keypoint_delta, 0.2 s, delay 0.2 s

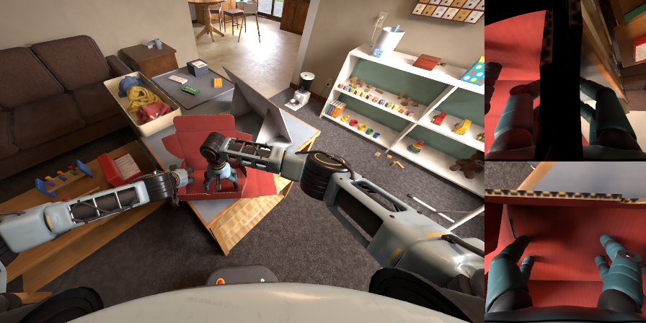R -85 580 332, 0 100 1, -100 0 -10, 102, tips 18 -59 131, 19 59 132, -19 57 132, -19 -59 132. L -240 562 364, -4 74 67, -100 0 -5, 9, tips 18 11 130, 19 -14 130, -19 -14 131, -19 11 130. Base. Head -3 53. Camera 1416, 0 79 61, 100 0 0

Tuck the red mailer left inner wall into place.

R501509501505500498496501497t500501500i500500500m500502500r500500500 L499505492505478522496478521t500499500i500502499m500501500r500499500 B500500500
